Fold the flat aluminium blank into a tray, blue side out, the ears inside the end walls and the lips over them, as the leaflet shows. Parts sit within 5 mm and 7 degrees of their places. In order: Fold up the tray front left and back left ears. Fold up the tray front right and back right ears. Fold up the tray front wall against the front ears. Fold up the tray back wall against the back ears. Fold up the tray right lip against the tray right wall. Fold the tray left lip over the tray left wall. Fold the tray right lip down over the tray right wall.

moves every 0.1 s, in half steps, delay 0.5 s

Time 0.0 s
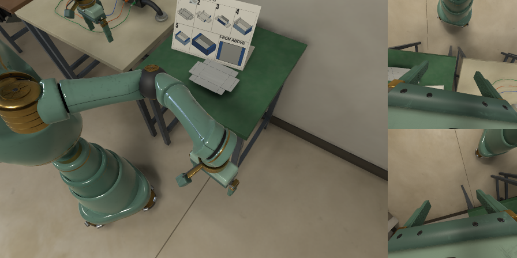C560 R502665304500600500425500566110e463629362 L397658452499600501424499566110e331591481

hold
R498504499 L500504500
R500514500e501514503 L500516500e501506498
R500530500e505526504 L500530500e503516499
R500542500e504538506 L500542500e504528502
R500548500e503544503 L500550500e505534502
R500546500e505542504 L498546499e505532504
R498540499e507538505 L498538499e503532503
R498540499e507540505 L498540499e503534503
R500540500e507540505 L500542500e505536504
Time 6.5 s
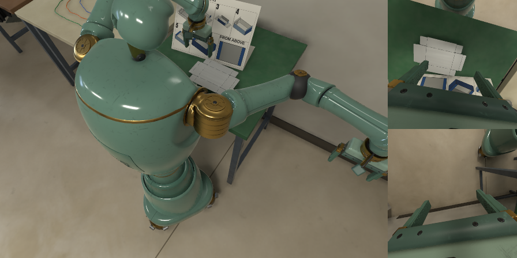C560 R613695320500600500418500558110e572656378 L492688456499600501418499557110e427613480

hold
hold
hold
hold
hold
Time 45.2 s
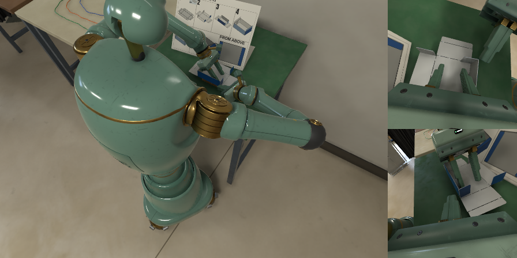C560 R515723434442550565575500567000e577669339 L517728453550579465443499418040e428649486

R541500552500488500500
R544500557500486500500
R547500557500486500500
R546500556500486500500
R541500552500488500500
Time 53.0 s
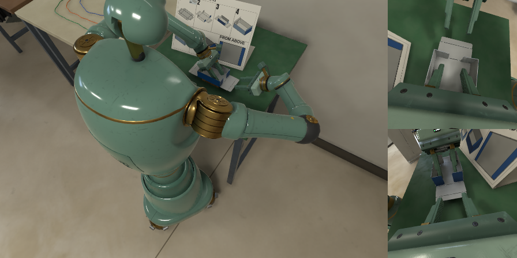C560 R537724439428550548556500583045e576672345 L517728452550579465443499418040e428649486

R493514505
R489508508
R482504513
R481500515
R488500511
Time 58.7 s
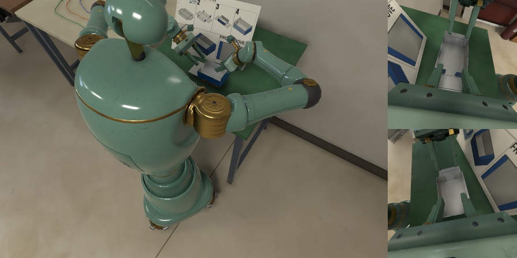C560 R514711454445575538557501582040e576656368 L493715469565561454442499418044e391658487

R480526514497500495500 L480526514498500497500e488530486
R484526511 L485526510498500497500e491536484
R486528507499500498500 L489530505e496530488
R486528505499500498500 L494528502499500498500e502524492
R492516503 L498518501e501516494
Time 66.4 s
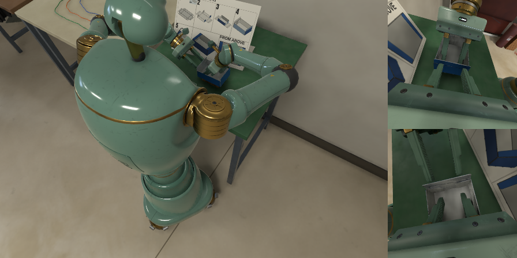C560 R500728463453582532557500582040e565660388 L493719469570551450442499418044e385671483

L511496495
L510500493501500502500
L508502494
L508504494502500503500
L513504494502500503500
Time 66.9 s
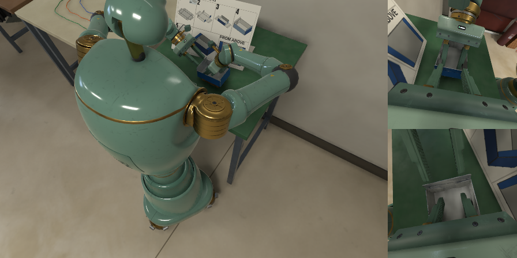C560 R500728463453582532557500582040e565660388 L495715468568554451443499418044e387667484

L513504494503502505500
L514506493503502505500
L512506492503500505500e519486506
L510508493503500505500
L508508494503500505500
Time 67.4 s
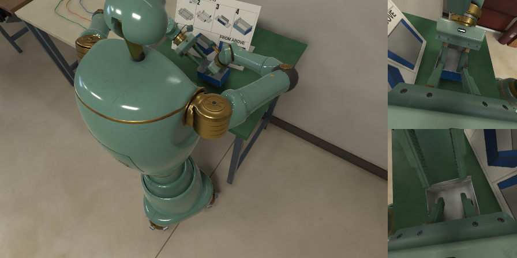C560 R500728463454582532557500582040e565660388 L496715467568557453443500418044e389666485

L508510494502500506500
L507512495502500506500
L507512495502502503500
L505514497501502502500
L503514498
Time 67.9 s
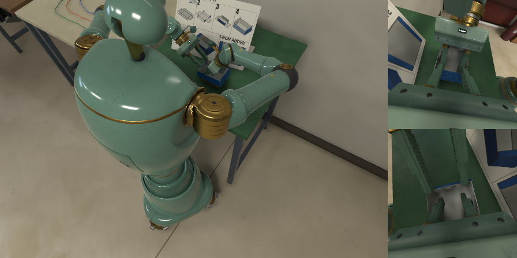C560 R500728463454582532557500582040e565660388 L498715465565561455443500418044e392663487

L503514498
L502514499
hold
hold
hold
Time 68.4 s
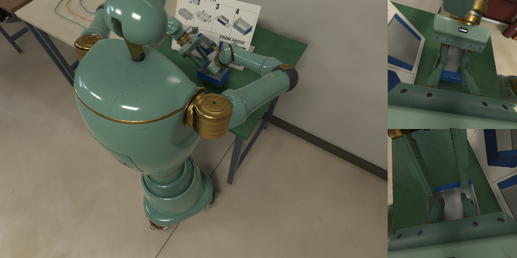C560 R500728463454582532557500582040e565660388 L499716465563564456442500418044e395661487

L502514499
L502516499
L502516499
L500516500
hold
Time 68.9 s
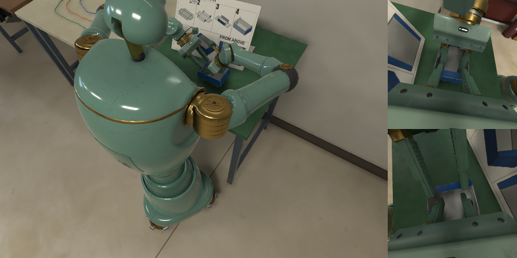C560 R500728463453582532557500582040e565660388 L499717465563564455442500418044e395662487

hold
hold
hold
hold
hold
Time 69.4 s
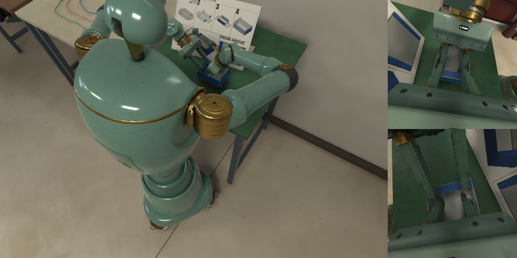C560 R500728463453582532557500582040e565660388 L499718465563564455442500418044e395662487

L498498501
L497486502
R499516498 L499482503
R499510498 L499486503
R499502498 L501492502
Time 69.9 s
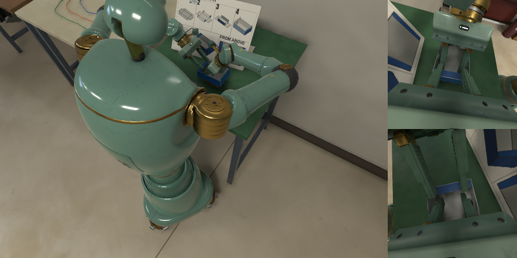C560 R500728463453582532557500582040e565660388 L499718465563564455442500418044e395663487

R501490497 L502494499500500500497
R505476494501500502500 L502498496501500502500
R515464490502500503500 L504500495502500503500
R525460483505500507500 L508500494503500505500
R532458476507500510500 L510500493503500505500
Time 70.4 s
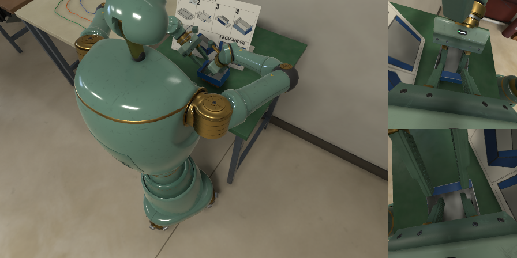C560 R500728463454583532557500582040e565660389 L499715465562564455442499418044e394661487

R537462472508500511500 L511502492505500507500
R535466473508500511500 L512502489505500507500
R535472473509500513500 L516504489505500507500
R537478472509500513504 L517506486506500508500
R538484471510500515500 L523508484507500510500
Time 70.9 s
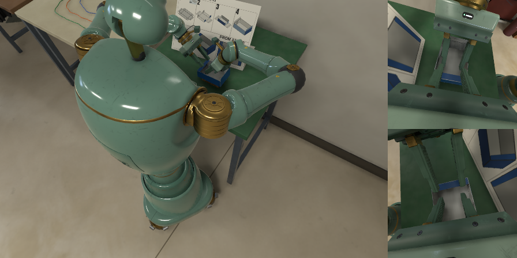C560 R504720461451580534558501582040e568657384 L500714464560567456442499418041e396659488

R539486473510498515505 L525510480507500510500
R534490476510498515500 L526512482507500510500
R527492479507500514500 L525516483507498510500
R520500484506500513500 L525516483508500509500
R515506487507500510500 L524516481507500507500
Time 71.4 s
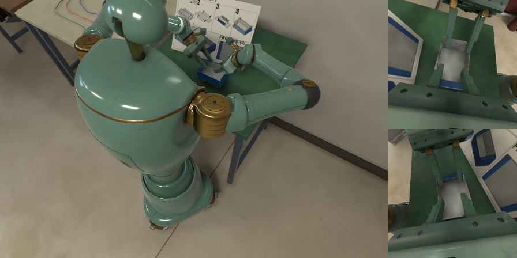C560 R515712453443571541558500582044e576657368 L505715461556573460442499418041e403656489

R510512490506500508500 L521516485505500507500
R504514495505500507500 L518516487505500507500
R500514500503500505500 L513516491
R498514501502500503500 L509514492502500503500
L507514493
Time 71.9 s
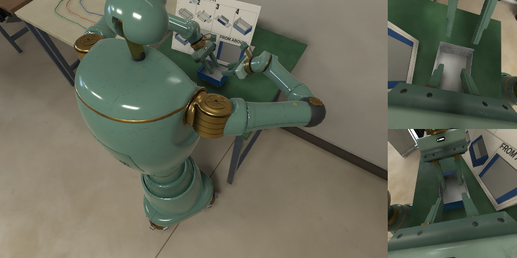C560 R523710448434560546557501582045e578662355 L512719456549580465442499418041e416652488

R500502500501500502500 L507512495
L504508495
hold
hold
hold
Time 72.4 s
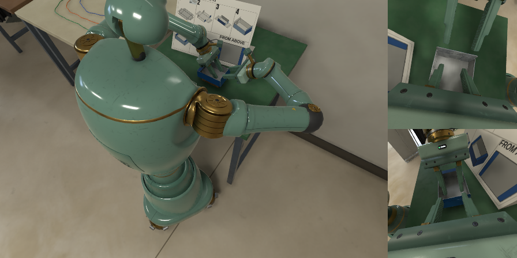C560 R523714447431555547557501582045e577667352 L516724454545583467442499418041e424653486

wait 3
L499498498
hold
L499500498
hold
hold
R497498499 L501504497
R496498501 L502510496
R497500502 L502512496
R497502502 L502512499
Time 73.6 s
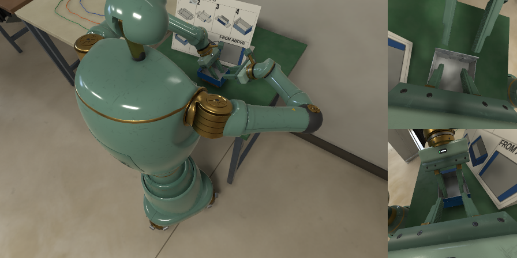C560 R524714447431554548557501582045e577667352 L517725453545583467442499418041e426653486

R497500502 L502510499
R497500502 L499508498
R497500502 L499510498
L499514498
R497500502 L499518498
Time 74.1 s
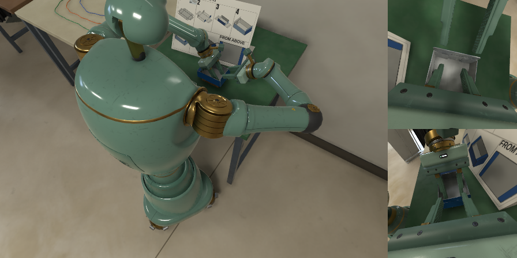C560 R523714447431554548557501582045e577667353 L517727452545583467442499418041e426655486

L499520498
hold
R501500502
hold
hold
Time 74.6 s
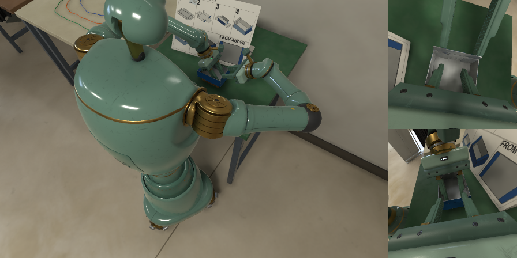C560 R522714448431554548557500582045e577667353 L517728452546582467443499418041e426656485

hold
hold
R504500502
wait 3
R497502502
R493504505499500498500
R492504506498500497500
R491504508497500495500
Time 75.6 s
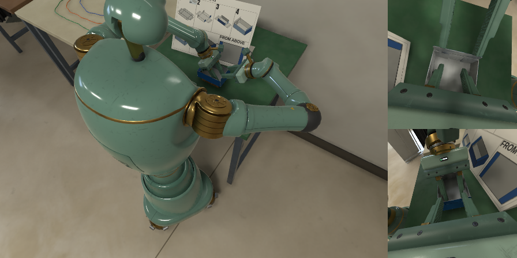C560 R522714448431554548557500582045e577668354 L517728452546582467443499418041e426656485

R488506511497500495500
R488506511497500495500
R488506511497500495500
R490506510497500495500
R491508508497500495500
R493508507497500495500
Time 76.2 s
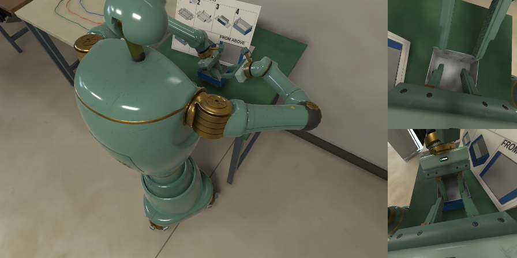C560 R521714449432557547557500582045e577667355 L517728452546582467443499418041e426656485

R491510508497500495500
R493512507
R493512507
R495514506
R496514505
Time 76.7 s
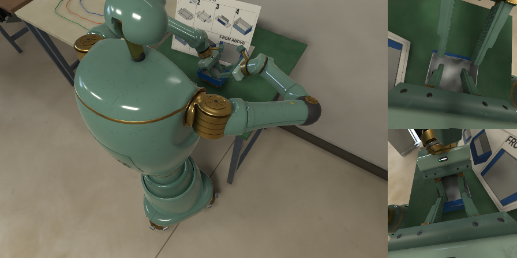C560 R520715450435562544557501582045e577664359 L517728452546582467443499418041e426656485

hold
R498512504
hold
R498510504499500498500
hold
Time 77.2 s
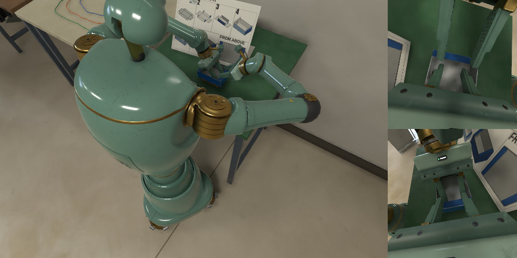C560 R519716450437564543557501582045e577664361 L517728452546582467443499418041e426656485

hold
hold
R498510504
hold
hold
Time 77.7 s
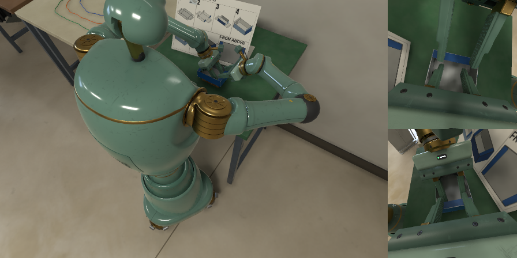C560 R519717451437564543557501582045e576664361 L517728452546582467443499418041e426656485

hold
hold
R499512503
hold
hold
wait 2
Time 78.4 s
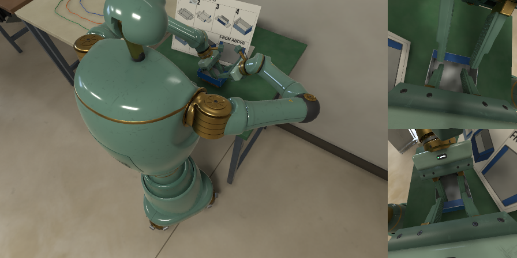C560 R519717451437564543557501582045e576664361 L517728452546582467443499418041e426656485

hold
R500496500
R502484499499500498504e504482499
R508478497e507480495 L499514498
R510480493501500502508e506486488 L499508498
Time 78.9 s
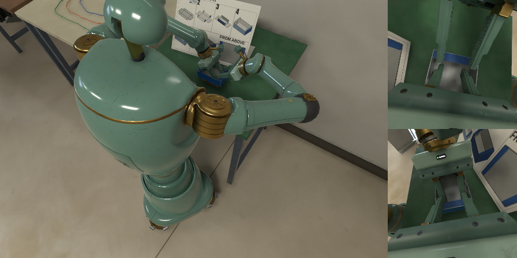C560 R518717451437564544557501582045e576665361 L517728452546582467443499418041e426656485

R513482491e505494482 L499500498
R515484487502500503508e505496479 L497488499
R517486486502500503500 L494476502500500500500
R517486486502500503507 L487466506498500497500
R515486487502500503500 L479462512495500493500
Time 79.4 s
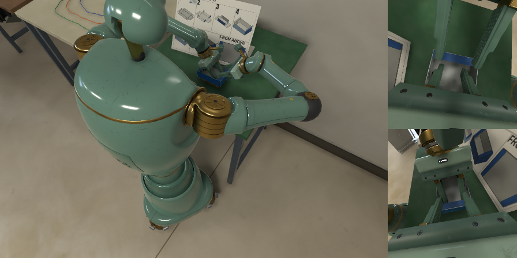C560 R519714451437564543557500582049e577662360 L517728452546582467443499418041e426656485

R514488488502500503506 L474458518493500490500
R515488490 L469456522492500489500
R516488489501500502507 L464456525492500488504
R515488487502500503500 L455460529491500487500
R515488487502500503506 L447462532488500486509
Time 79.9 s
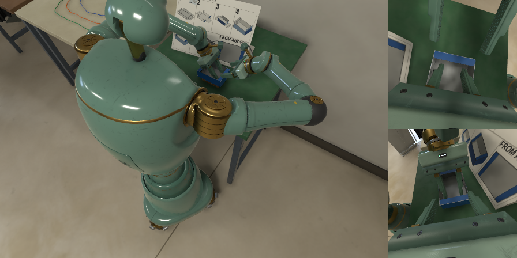C560 R524710447435562545557500582072e579661355 L516724453546582466443499418041e424653487

R516488489502500503500 L445468533488500486500
R518490490502500503506 L448476534491502487514
R518492490 L450480533491502487500
R516492489501500502507 L450480533491500487519
R514490488502500503500 L450482533492500489500
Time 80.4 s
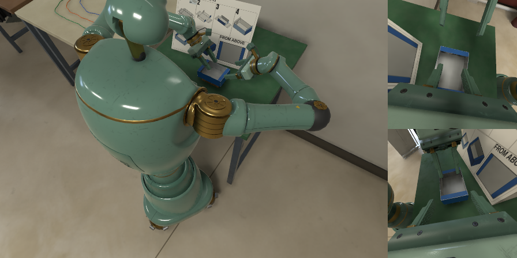C560 R528707444434559546557500582085e579660350 L507712460555574462443500418045e407652489

R514492488502500503506 L451486531492500489523
R516492489501500504500 L452490533492500491500
R516492489 L457492532492500491500
R510494493501498502500 L474496518
R502498496 L492498506
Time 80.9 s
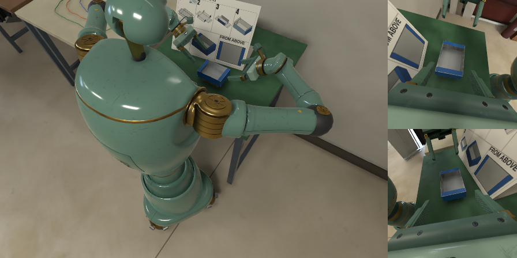C560 R533704441433557547558500582104e580659345 L493705469563563455443500418087e386656487

hold
hold
hold
hold
R499500498
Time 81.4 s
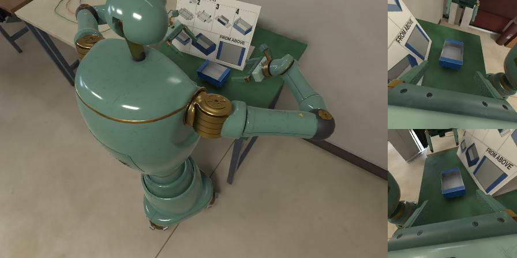C560 R536702439431555548557501582110e580659342 L481702477569555452443499418110e375658483

hold
R497500499 L499500498
R497500499
hold
hold
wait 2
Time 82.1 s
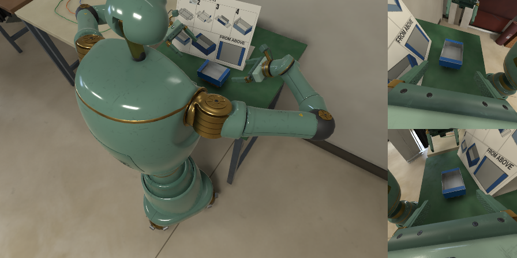C560 R536702439431554547557501582110e580659342 L481702477568555452443499418110e375658483

hold
hold
hold
hold
hold
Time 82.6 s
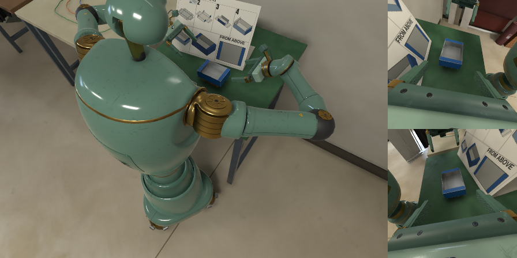C560 R536702439431554547557501582110e580659342 L481702477568555452443499418110e375658483

hold
hold
hold
hold
hold
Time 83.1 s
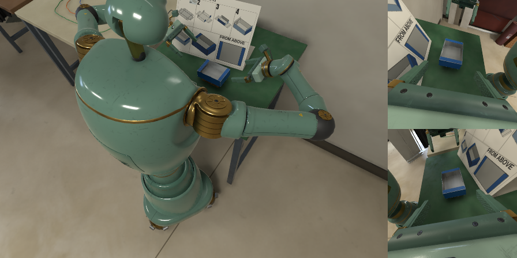C560 R536702439431554547557501582110e580659342 L481702477568555452443499418110e375658483

done
